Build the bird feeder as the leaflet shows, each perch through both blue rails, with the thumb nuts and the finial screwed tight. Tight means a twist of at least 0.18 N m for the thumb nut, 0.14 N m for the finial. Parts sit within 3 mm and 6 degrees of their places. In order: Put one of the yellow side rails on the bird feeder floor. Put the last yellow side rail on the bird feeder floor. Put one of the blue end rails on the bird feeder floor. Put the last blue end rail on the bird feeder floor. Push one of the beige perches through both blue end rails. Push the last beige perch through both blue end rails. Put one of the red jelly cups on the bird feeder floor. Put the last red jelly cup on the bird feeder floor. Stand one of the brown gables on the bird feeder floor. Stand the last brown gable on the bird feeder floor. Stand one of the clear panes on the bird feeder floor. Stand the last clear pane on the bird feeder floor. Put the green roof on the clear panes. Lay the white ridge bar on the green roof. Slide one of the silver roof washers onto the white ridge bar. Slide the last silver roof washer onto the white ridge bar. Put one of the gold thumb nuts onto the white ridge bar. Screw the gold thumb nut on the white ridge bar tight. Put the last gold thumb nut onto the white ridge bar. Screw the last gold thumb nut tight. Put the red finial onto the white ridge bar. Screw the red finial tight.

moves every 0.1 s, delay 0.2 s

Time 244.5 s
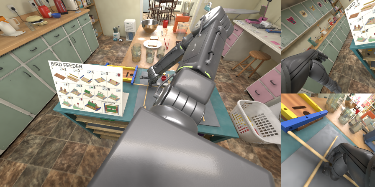C552 R518635373494598484515517597000t515530590i516546591m505538554r492536548l482534544e560529340 L375591252481597518569526432081t513510603i518411604m503410605r489410602l476412586e401549152 E440552

R501499502
hold
hold
hold
hold
hold
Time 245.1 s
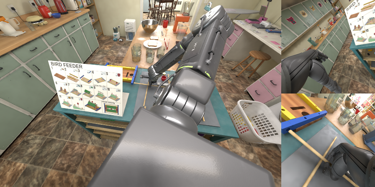C552 R518635374494598484515517597000t515530590i516546591m505538554r492536548l482534544e560528340 L375591252481597518569526432081t513510603i518411604m503410605r489410602l476412586e401549152 E440552

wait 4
R500499498
R499499499
R498499500
R498499500
R498499500
R498499499
hold
R499499499
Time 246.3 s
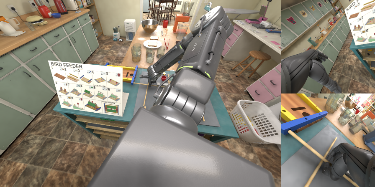C552 R517635374494598484515517597000t515530590i516546591m505538554r492536548l482534544e560529340 L375591252481597518569526432081t513510603i518411604m503410605r489410602l476412586e401549152 E440552

R499499499
R498499499
R499500499
hold
hold
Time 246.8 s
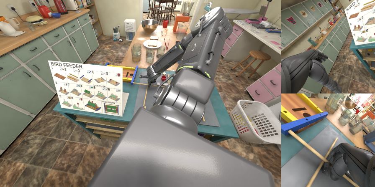C552 R516635374494598484515517597000t515530590i516546591m505538554r492536548l482534544e560529341 L375591252481597518569526432081t513510603i518411604m503410605r489410602l476412586e401549152 E440552

R500499499
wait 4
R500498499500500499500
R499497498
R497496498500501498500
R497496498500501498500
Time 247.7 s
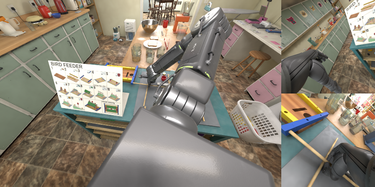C552 R516635374495599484515517597000t515530590i516546591m505538554r492536548l482534544e560530341 L375591252481597518569526432081t513510603i518411604m503410605r489410602l476412586e401549152 E440552

R497497499499501497500
R496497499499501497500
R496497499
R495497498500501498500
R492497499
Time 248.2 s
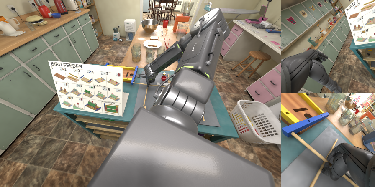C552 R514634374498598483517517597000t515530590i516546591m505538554r492536548l482534544e560530341 L375591252481597518569526432081t513510603i518411604m503410605r489410602l476412586e401549152 E440552

R489498500
R487499500
R487500500
R487499500
R487499501
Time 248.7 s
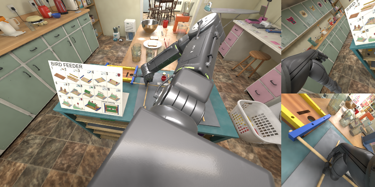C552 R510633374500598483518517597000t515530590i516546591m505538554r492536548l482534544e559533343 L375591252481597518569526432081t513510603i518411604m503410605r489410602l476412586e401549152 E440552

R487499501
R486500501
R486499502
R487499502
R487499502
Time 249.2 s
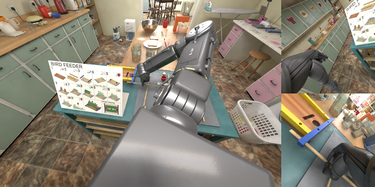C552 R504633375500598483518517597000t515530590i516546591m505538554r492536548l482534544e558538344 L375591252481597518569526432081t513510603i518411604m503410605r489410602l476412586e401549152 E440552

R488499501
R490500501
R492500501
hold
hold
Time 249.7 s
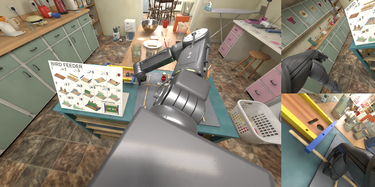C552 R499633376500598483518517597000t515530590i516546591m505538554r492536548l482534544e557544345 L375591252481597518569526432081t513510603i518411604m503410605r489410602l476412586e401549151 E440552

R500499499
Rt502504498
hold
hold
hold
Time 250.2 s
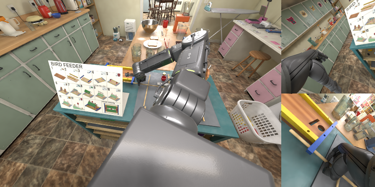C552 R498633376500599483518517597000t515530590i516546591m505538554r492536548l482534544e557546346 L375591252481597518569526432081t513510603i518411604m503410605r489410602l476412586e401549152 E440552

R499499499
R497499499499500500500
R495500500497500501500
R493500501496500502500
R492500501495500502500
R491499501495500502500
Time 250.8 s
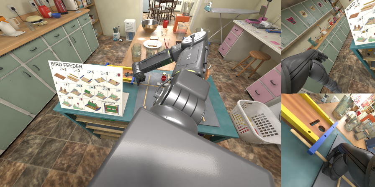C552 R497633376499598481518518597000t516530590i516546591m505538554r492536548l482534544e557547346 L375591252481597518569526432081t513510603i518411604m503410605r489410602l476412586e401549152 E440552

R491499501495501502500
R491499500495501502500
R493500501496500501500
hold
R498499500
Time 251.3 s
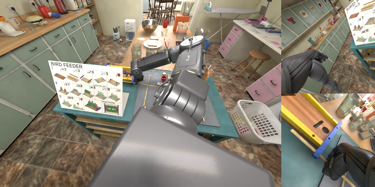C552 R492633376496596474518527595000t516530590i516546591m505538554r492536548l482534544e556551346 L375591252481597518569526432081t513510603i518411604m503410605r489410602l476412586e401549151 E440552

Rt500503499i500497499
R500499499t500501500i500499500
Rt500499500i500501500
Rt500498500
Rt500498500i500502500
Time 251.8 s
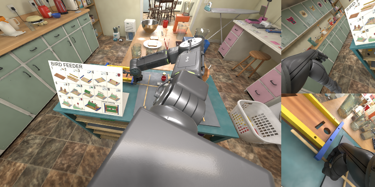C552 R491634377496596472518529594000t516530590i516546592m505538554r492536548l482534544e555552347 L375591252481597518569526432081t513510603i518411604m503410605r489410602l476412586e401549151 E440552

Rt500497500i500503500
Rt500495500i499508500m500500502r500500501l500500501
Rt499496500m500499504r500498503l500499503
Rm500500505r500497503
Rm500500505r500498503l500500503
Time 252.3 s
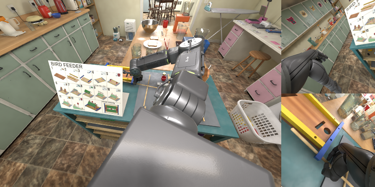C552 R491634377496596472518528594005t516526590i516550592m505538554r492536548l482534544e555552347 L375591252481597518569526432081t513510603i518411604m503410605r489410602l476412586e401549151 E440552

Rm500500504l500500502
Rr500500502
Rm500499502r500501503l501499502
Rm500500501
hold
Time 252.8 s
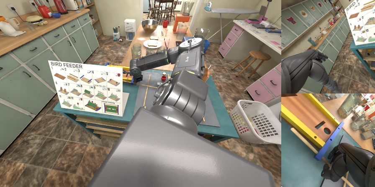C552 R491634377496596472518528594009t515524590i515555592m505537561r492533552l482534548e555552347 L375591252481597518569526432081t513510603i518411604m503410605r489410602l476412586e401549151 E440552

hold
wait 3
R503499499
R507500498500500501500
R512500497
R516500495500500501500
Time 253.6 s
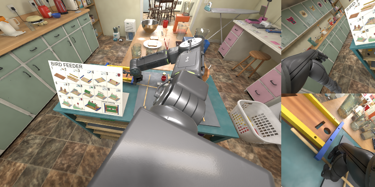C552 R491634377496596472518528594009t515524590i515555592m505537562r492534555l482533550e555552347 L375591252481597518569526432081t513510603i518411604m503410605r489410602l476412586e401549151 E440552

R519500495500500501500
R520500495500500502500
R520500496
R520500496500500502500
R521500496
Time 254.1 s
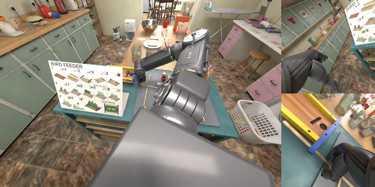C552 R498634375494596472517529594009t515524590i515555592m505537562r492534555l482533550e557544345 L375591252481597518569526432081t513510603i518411604m503410605r489410602l476412586e401549151 E440552

R521501496500500501500
R518500497500500501500
R513499498
Re498492499
hold
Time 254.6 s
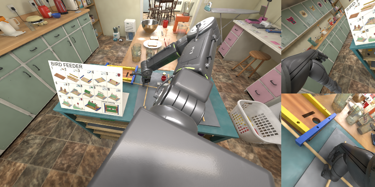C552 R506635374492596472516529594009t515524590i515555592m505537562r492534555l482533550e559535343 L375591252481597518569526432081t513510603i518411604m503410605r489410602l476412586e401549152 E440552

hold
R501499499
hold
hold
hold
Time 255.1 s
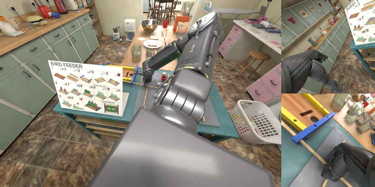C552 R508634374492596472516529594009t515524590i515555592m505537562r492534555l482533550e558533343 L375591252481597518569526432081t513510603i518411604m503410605r489410602l476412586e401549152 E440552

hold
R500499499
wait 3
R500500497501502501500
R500500495501503501500
R500500494501504502500
R500500495500504502500
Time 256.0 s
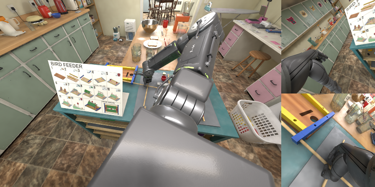C552 R508634374491596472517529594009t515524590i515555592m505537562r492534555l482533550e558533343 L375591252481597518569526432081t513510603i518411604m503410605r489410602l476412586e401549152 E440552

R500500496
hold
hold
Rt500503500i500497500
Rt500505500i500495500
Ri500495500
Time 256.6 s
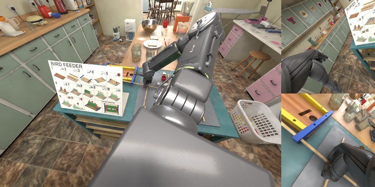C552 R508635372488595473520529593009t515524590i515555592m505537562r492534555l482533550e559533343 L375591252481597518569526432081t513510603i518411604m503410605r489410602l476412586e401549152 E440552

Ri501495500
Ri501495500
Rt500501500i501495500
Rt500502500i501495500
Rt500499500i500499500
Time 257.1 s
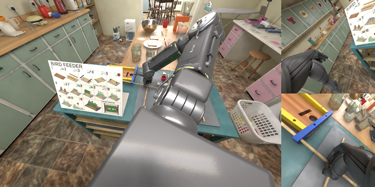C552 R508635372488595473520529593001t515529590i516548592m505537562r492534555l482533550e559533343 L375591252481597518569526432081t513510603i518411604m503410605r489410602l476412586e401549152 E440552

Rt500502499i500498498m500500499
Rt500504498i500497497m500500497r500500497l500500498
hold
Rt500505498i500496498m500500497
Rm500500497r500500498l500500498
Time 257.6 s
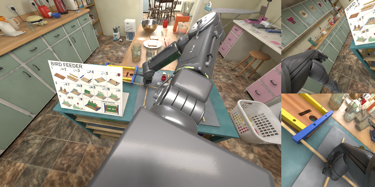C552 R508635372488595473520529593000t515529590i516546591m505537560r492534554l482533549e559533343 L375591252481597518569526432081t513510603i518411604m503410605r489410602l476412586e401549152 E440552

Rr500500498
Ri501496498m500500497r500500498l500500498
hold
Rm500500498r499501498l500501498
hold
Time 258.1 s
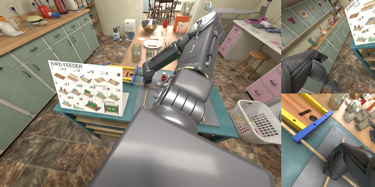C552 R508635372488595473520529593000t514530590i516546591m505537556r492534550l482533546e559533343 L375591252481597518569526432081t513510603i518411604m503410605r489410602l476412586e401549152 E440552

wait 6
R499498500500498498500
R498497502500496497500
R496496503500495496500
R495495503499495497500
R493496502499497498500
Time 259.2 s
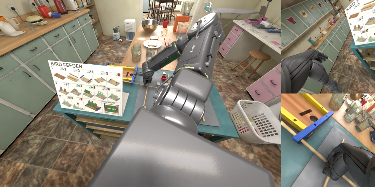C552 R507634373490596472519529594000t514530590i516546591m505537555r491535549l482534544e558533343 L375591252481597518569526432081t513510603i518411604m503410605r489410602l476412586e401549152 E440552

R490497502
R488499501
R487499501
R486500501
R486499502
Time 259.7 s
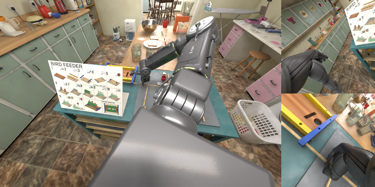C552 R504633374495596471516529594000t514530590i516546591m505537555r491535549l482534544e558536344 L375591252481597518569526432081t513510603i518411604m503410605r489410602l476412586e401549152 E440552

R486500501
R486500501
R486500501501500500500
R487500502
R489499502
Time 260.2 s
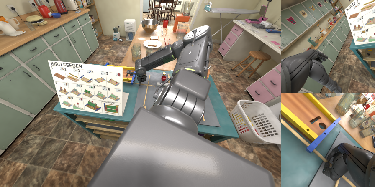C552 R498633375495596471516529594000t514530590i516546591m505537555r491535549l482534544e557543345 L375591252481597518569526432081t513510603i518411604m503410605r489410602l476412586e401549151 E440552

R492499501
hold
hold
hold
hold
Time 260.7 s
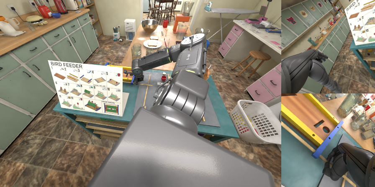C552 R493634376495596472516529594000t514530590i516545591m505537555r491535549l482534544e556549346 L375591252481597518569526432081t513510603i518411604m503410605r489410602l476412586e401549151 E440552

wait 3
Rt501502499i500498499
Rt501500500i500499500
Rt500499500i500501500
Rt500498500i500502500
Rt500498500i500503500
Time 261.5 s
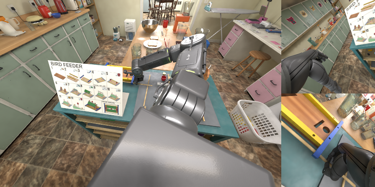C552 R493634376495596472516529594000t515529590i516546592m505537555r491535549l482534544e556549346 L375591252481597518569526432081t513510603i518411604m503410605r489410602l476412586e401549151 E440552

Rt500497500i500503500
Rt499495501i499507500m500500503r500500502l500500501
Rt500497500m500500505r500498503l500500503
Rm500500505r500499505
Rm500500504
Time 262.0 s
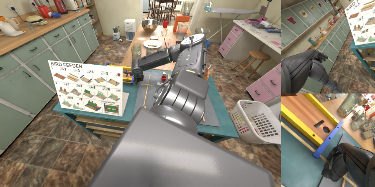C552 R493634376495596472516529594007t514525591i515552592m505537556r491534550l482534545e556549346 L375591252481597518569526432081t513510603i518411604m503410605r489410602l476412586e401549151 E440552

Rm500500503r500501503l500500501
Rr500500502l500500501
Rl500500501
Rr500500501
hold
Rl500500501
hold
Rl501499501
R500498499l501499501
R500496500499500500500
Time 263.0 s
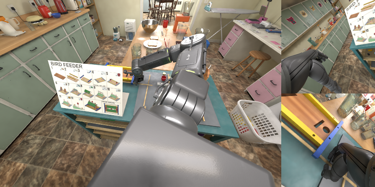C552 R493634376495596472516529594009t515524590i515555592m505537562r491534555l481534549e556549346 L375591252481597518569526432081t513510603i518411604m503410605r489410602l476412586e401549151 E440552

R501493500
R501491499498500500500
R501489498498500500500
R502488498497500500500
R502487499
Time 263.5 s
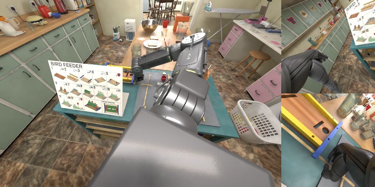C552 R493631376495595470516530594009t515524590i515555592m505537562r491534556l482533550e556548346 L375591252481597518569526432081t513510603i518411604m503410605r489410602l476412586e401549151 E440552

R502487499497500501500
R501488500498495500500
R500491500498488500500
R499493500498481499500
R498495501498478499500
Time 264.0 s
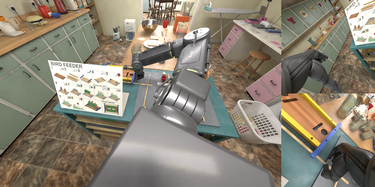C552 R493626376496594466513534593009t515524590i515555592m505537562r491534556l482533550e557544346 L375591252481597518569526432081t513510603i518411604m503410605r489410602l476412586e401549152 E440552

R497495501498477499500
R497496501498477499500
R497495500498477499500
R498495501498478499500
R498495501498478498500
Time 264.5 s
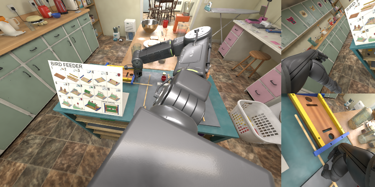C552 R492624377509593464482537591009t515524590i515555592m505537562r491534556l482533550e557542345 L375591252481597518569526432081t513510603i518411604m503410605r489410602l476412586e401549151 E440552

R498496501498477499500
R498496501498477499500
R498496501498477499500
R498496501498477499500
R498496500498477499500
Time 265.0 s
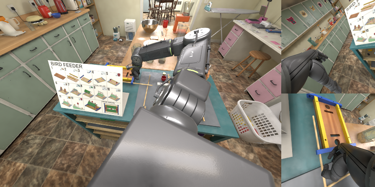C552 R492623378523591467453541578009t515524590i515555592m505537562r491534556l482533550e557544346 L375591252481597518569526432081t513510603i518411604m503410605r489410602l476412586e401549151 E440552

R498496500498477499500
R497495499498477498500
R497495499498477498500
R498495500498478499500
R498496501498478499500
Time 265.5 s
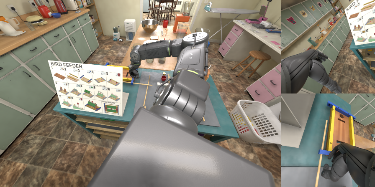C552 R491621379536590474430544556009t515524590i515555592m505537562r491534556l482533550e556547346 L375591252481597518569526432081t513510603i518411604m503410605r489410602l476412586e401549151 E440552

R499496500498477499500
R498496500498477499500
R497496499499477499500
R496497498500478500500
R495498498500478500500
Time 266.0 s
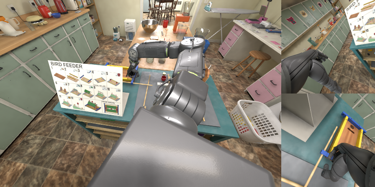C552 R490619380545588486416547527009t515524590i515555592m505537562r491534556l482533550e554552347 L375591252481597518569526432081t513510603i518411604m503410605r489410602l476412586e401549151 E440552

R495499498500478500500
R495499499500478500500
R495498499500478500500
R496498498500478500500
R496498497500478500500
